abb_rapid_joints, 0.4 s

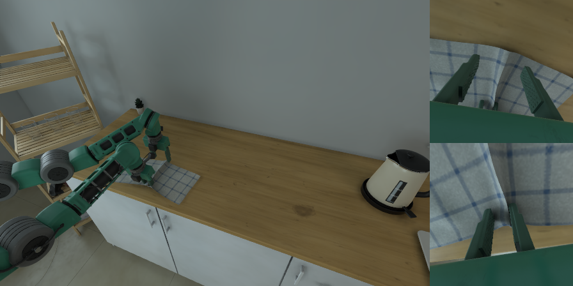R joints -39 65 -2 32 151 99 144, 570 237 868, 16 15 -97, 71 -71 0, 26. L joints 7 46 23 37 130 129 -9, 663 327 912, 6 6 -100, 70 -71 0, 71. Torso joints 234. Base. Camera 580 -512 1655, 31 71 -63, 91 -42 -3
T_ROB_R: MoveAbsJ [-39.4,65.2,-2.2,31.9,150.8,98.5,144.3], vmax, fine, tool0;
T_ROB_R: g_MoveTo 26.3;
T_ROB_L: MoveAbsJ [6.8,46.3,22.8,37.3,130.5,129.2,-9.5], vmax, fine, tool0;
T_ROB_L: g_MoveTo 71.4;
Set_torso [234.3];
Set_base [0.0,0.0,0.0];

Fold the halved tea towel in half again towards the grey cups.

T_ROB_R: MoveAbsJ [-39.2,65.2,-2.8,31.3,151.6,97.8,144.5], vmax, fine, tool0;
T_ROB_R: g_MoveTo 11.3;
T_ROB_L: MoveAbsJ [6.8,46.1,23.0,37.4,130.4,129.4,-9.6], vmax, fine, tool0;
Set_base [0.1,-0.1,0.0];
